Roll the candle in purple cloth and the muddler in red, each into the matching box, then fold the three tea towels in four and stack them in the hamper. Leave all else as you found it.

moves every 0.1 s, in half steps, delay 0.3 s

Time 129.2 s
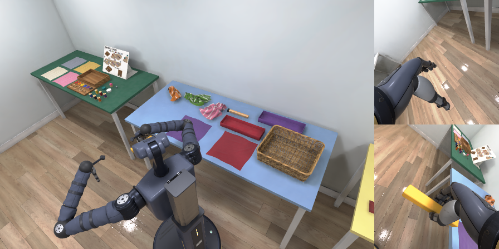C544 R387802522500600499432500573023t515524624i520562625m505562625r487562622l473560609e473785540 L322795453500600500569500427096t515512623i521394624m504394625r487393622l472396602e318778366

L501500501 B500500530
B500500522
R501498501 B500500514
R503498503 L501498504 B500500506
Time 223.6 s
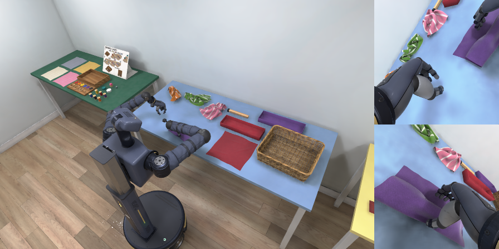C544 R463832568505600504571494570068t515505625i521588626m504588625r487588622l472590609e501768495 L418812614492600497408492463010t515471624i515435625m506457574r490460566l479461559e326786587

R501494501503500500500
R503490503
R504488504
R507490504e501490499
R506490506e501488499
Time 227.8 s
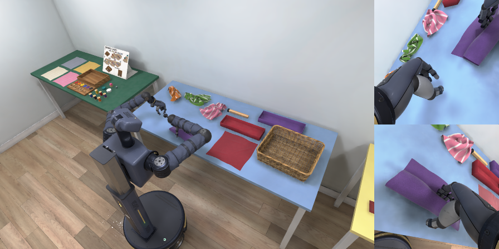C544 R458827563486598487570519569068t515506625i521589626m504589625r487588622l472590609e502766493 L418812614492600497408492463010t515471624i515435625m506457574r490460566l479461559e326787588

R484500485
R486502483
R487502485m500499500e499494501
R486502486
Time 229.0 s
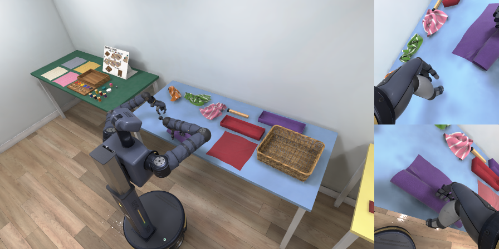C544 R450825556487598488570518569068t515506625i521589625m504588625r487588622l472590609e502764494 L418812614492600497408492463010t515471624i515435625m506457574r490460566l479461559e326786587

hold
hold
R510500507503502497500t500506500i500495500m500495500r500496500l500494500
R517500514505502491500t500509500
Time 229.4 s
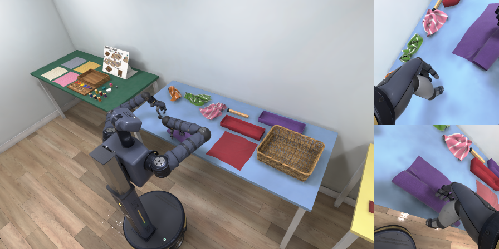C544 R449823555486598487570519569067t515506625i521588625m504588625r487588622l472590609e502763494 L418812614492600497408492463010t515471624i515435625m506457574r490460566l479461559e326786587

R522502521510504487500i500495500m500495500r500495500l500495500
R523504522512504487500t500503500i500495500m500495500r500495500l500497500
R520504519514504486500t500501500i500498500m500499500r500495500
R517506514514504486500t501515497i500491499m500495499l500498500
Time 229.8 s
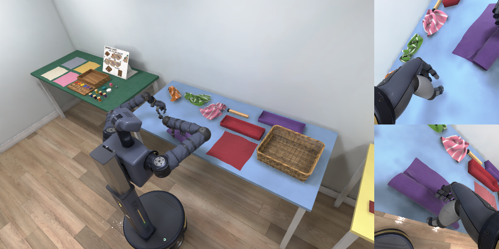C544 R452823557490599490572514568057t515512625i521584625m504583625r487585622l472584609e502763494 L418812614492600497408492463010t515471624i515435625m506457574r490460566l479461559e326786587

R510510507512504487500t500504499i500497500m500498500
R506516503511502488500t500514497i500491499m500494499e492500509
R501522501510500490500t499492501i500503500m500501500
R500526500507500493500
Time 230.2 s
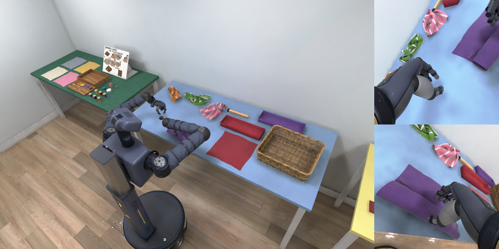C544 R456824561500600500575500567041t516521624i521576625m504579625r487580622l472582609e501763495 L418812614492600497408492463010t515471624i515435625m506457574r490460566l479461559e326786587

R500530497506500494500
R501538496503500494500t500491501
R503536500t500493501
Rt500499500
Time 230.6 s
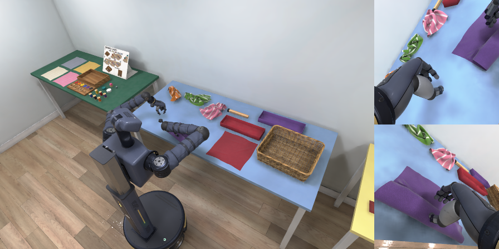C544 R457827562507599507575490566041t515522623i521578625m504578625r487580622l472581609e500764497 L418812613492600497408492463010t515471624i515435625m506457574r490460566l479461559e326786588

hold
hold
Rt500501500
hold
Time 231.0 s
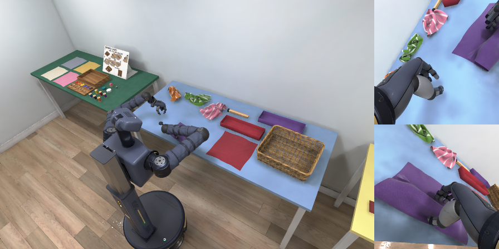C544 R457832562509599508575488566050t515514624i521579625m504579625r487580622l472581609e499767498 L418813614492600497408492463010t515471624i515435625m506457574r490460566l479461559e326786588

R501500501
hold
hold
hold
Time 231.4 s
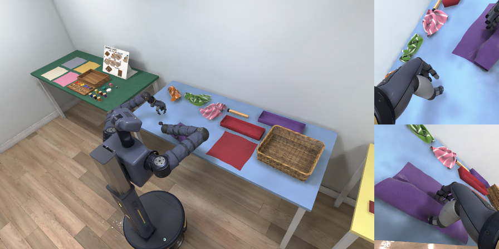C544 R457832562509599508574488566049t515515624i521579625m504579625r487580622l472581609e499767498 L418812614492600497408492463010t515471624i515435625m506457574r490460566l479461559e326786587

Rt500504500i500496500m500497500r500495500l500495500
Rt500505500m500496500
Rt500505500i500496500m500496500r500494500l500495500
Rt500504500i500496500m500496500r500494500l500495500
Rt500504500i500496500m500496500r500494500l500495500
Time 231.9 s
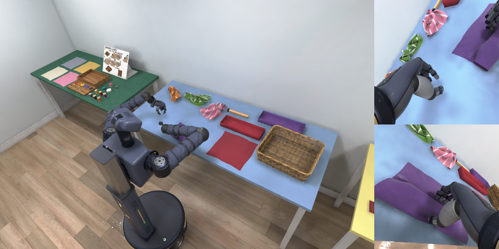C544 R457832562509599508574488566045t515517624i521577625m504577625r487577622l472578609e499767498 L418812614492600497408492463010t515471624i515435625m506457574r490460566l479461559e326786587

Rt500504500i500496500m500496500r500494500l500495500
Rt500504500i500496500m500496500r500494500l500495500
Rt500504500i500496500m500496500r500494500l500495500
Rt500505500i500496501m500496501r500494500l500495500
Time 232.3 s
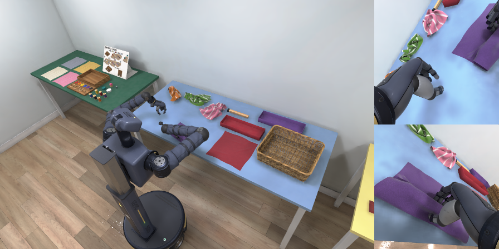C544 R457832562509599508574488566036t515521624i521571625m504572625r487569622l472572609e499767498 L418812614492600497408492463010t515471624i515435625m506457574r490460566l479461559e326786587

Rt500505500i500496501m500496501r500493499l500495500
Rt500506500i500495500m500496500r500493499l500495500
Rt500503499i500492499m500494499r501492499l500495500
Ri500492499m500494500r501492499l500495500
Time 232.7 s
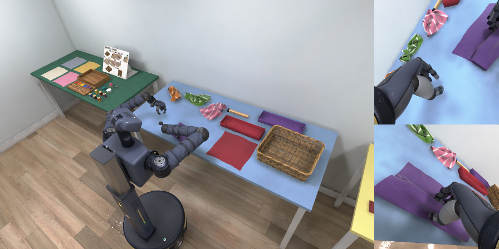C544 R457832562509599508574488566029t515523625i521567626m504567625r487564623l472566609e499767498 L418812614492600497408492463010t515471624i515435625m506457574r490460566l479461559e326786587

R500502500i500492499r501497499l500495500
Rt499505499i500497499m500495500l500495500
Rt499505499m500494499l500495500
Rm500493499l500495500
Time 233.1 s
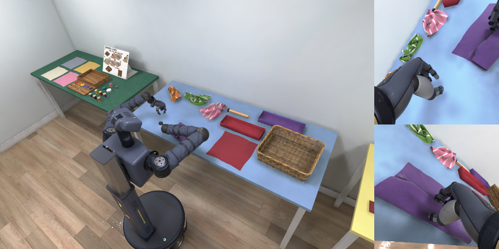C544 R457832562509599508574488566027t516520625i521563626m504562626r487559623l472559609e499767498 L418812614492600497408492463010t515471624i515435625m506457574r490460566l479461559e326786587

Rt499507499i500496499m500497498l500501500
Rt500512499i500494499m500497498r500498499l500502500
Rt500517497i500492498m500496497
Rt500517497i500491498m500495498
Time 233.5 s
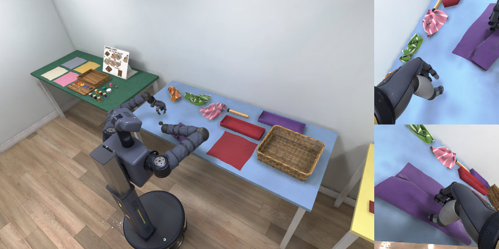C544 R457832562509599508574488566027t516519625i521563626m504560627r488559622l472553609e499767498 L418812614492600497408492463010t515471624i515435625m506457574r490460566l479461559e326786587

Rt500518496i500490497m500494498l500499500
hold
R503494500499498501500
R503484500496496504500
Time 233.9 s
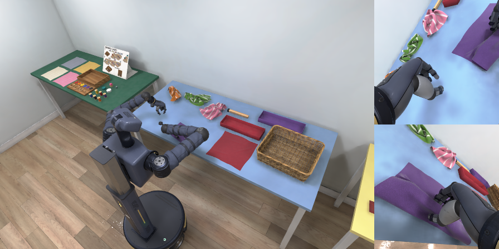C544 R457832562509599508574488566027t516520625i521563626m504561626r488558622l472556609e499767498 L418812614492600497408492463010t515471624i515435625m506457574r490460566l479461559e326786587

R503478500495494509500
R501478499493492510500
R501482499492492511500
R501488499488492513500
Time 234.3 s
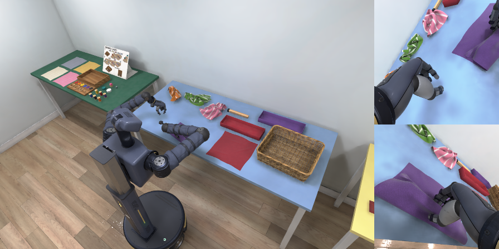C544 R457830562507600506573491567027t516520625i521562626m503560626r488558621l472555609e500766497 L418812614492600497408492463010t515471624i515435625m506457574r490460566l479461559e326786587

R500494497486492514500e510490487
R499500496485492516500
R499502496483494517500
R500502497483494520500
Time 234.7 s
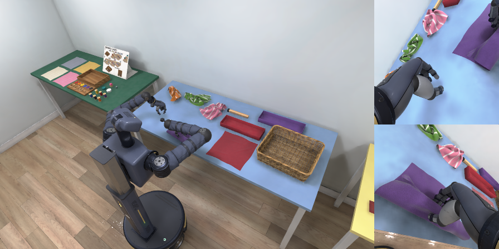C544 R457827561497600498569504572027t516520625i521562626m503561626r488558621l472555609e502764493 L418812614492600497408492463010t515471624i515435625m506457574r490460566l479461559e326786587

R500502497483494520500
R501504499482494519500
R500506500481496517500t500517497
R501506501483498517500
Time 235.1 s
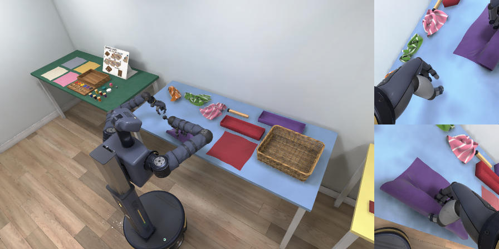C544 R456828560483597485564522574026t516520625i521562626m503560626r488558621l472555609e504765491 L418812614492600497408492463010t515471624i515435625m506457574r490460566l479461559e326786588

R501508501483498517500
R503510500482498516500
R503510500483498514500t500517497
R501508501488500513500
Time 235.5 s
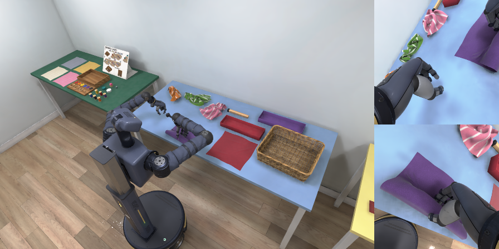C544 R456829560471592472558540571026t516521625i521562626m503560626r488558621l472555609e505767490 L418812614492600497408492463010t515471624i515435625m506457574r490460566l479461559e326786587

R500510500489500512500m501494498
R500512500489498509500
R500510500492498506500
R501508499497500503500
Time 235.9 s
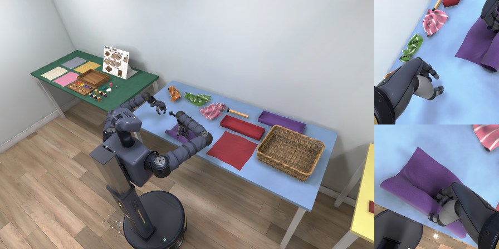C544 R456830559462584462552554566025t515520625i521561626m503560626r488558621l472555609e504770492 L418812614492600497408492463010t515471624i515435625m506457574r490460566l479461559e326786587

Rt501519496l500499500
hold
hold
R500508500496500501500
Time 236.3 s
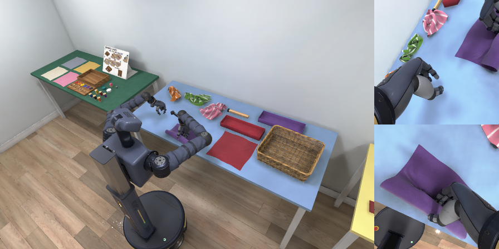C544 R456831560458581458549559564026t516519625i521560626m504559626r488557621l472555609e503772492 L418812614492600497408492463010t515471624i515435625m506457574r490460566l479461559e326786587

R501510501490500507500e494504506
R503510503486500512500e492508509
R503510503485500513500i499492498e489512512
R501510501485500513500e489512512
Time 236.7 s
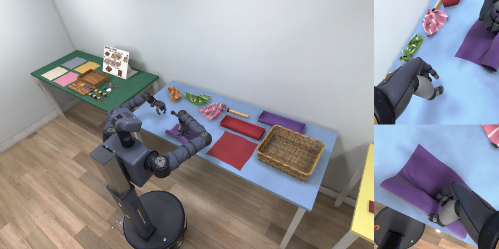C544 R456831560457579457548561563026t516519625i521560626m504559626r488557621l472554609e503772493 L418812613492600497408492463010t515471624i515435625m506457574r490460566l479461559e326786587

R503510500486500512500
R503508500490500507500
hold
Rm500495498
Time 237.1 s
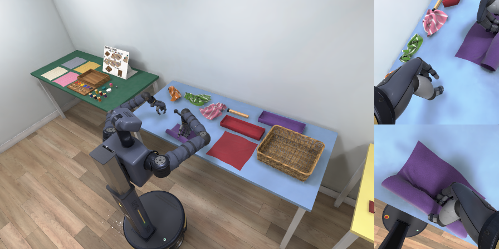C544 R457831560450570449541571556026t516519625i521560626m504559626r488557621l472554609e501774495 L418812614492600497408492463010t515471624i515435625m506457574r490460566l479461559e326786587

hold
hold
Rt498496500i500502500m500502500r500502501l500502500
R500506497t497493500m500503500
Rt497492499l500502500
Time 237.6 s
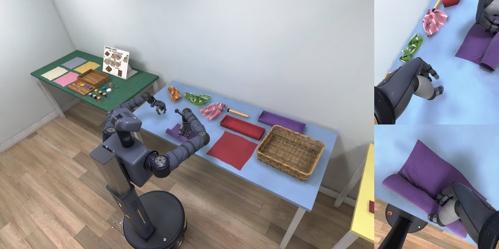C544 R457831560448567447540574554025t516519625i521560626m504559626r488557621l472554609e500775496 L418812614492600497408492463010t515471624i515435625m506457574r490460566l479461559e326786587

Ri500502500m501504501l500502500
Rt500502500i500502500m501505502l500502500
Rt501505500l500502500
Rm500505502l500502500
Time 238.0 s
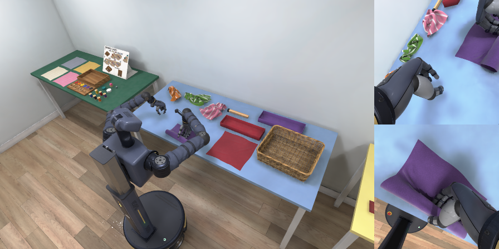C544 R457832560448567447540574555033t513512625i521562626m504558625r488559622l472556609e500775496 L418812614492600497408492463010t515471624i515435625m506457574r490460566l479461559e326786587

Rt500503500m499505502l500502500
Rl500502500
Rl500502500
Rm499505502l500502500
Rl500503500
R500504497499500499500 Lt500505500i500495500
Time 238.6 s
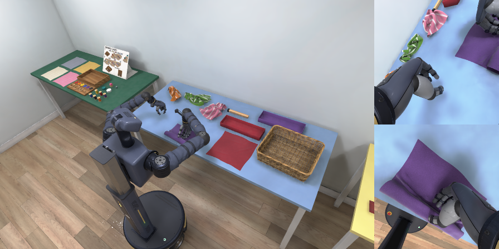C544 R457831560448567447540574555029t514517625i521564626m504558625r488559622l472560609e500775496 L418812614492600497408492463010t515471624i515435625m506457574r490460566l479461559e326786587

R501494499498498493500m499505502l500503500 L506500500500498500500t500511500i500489500
R501482501500494486500m499505502l500503500 L511502497500494500500
R501474504504494484500l500503500 L515502493500490500500
R503472503508494483500t500501500m501500499l500503500 L518502490501488499500
R510470501515496481500l500503500 L524504487501486499500
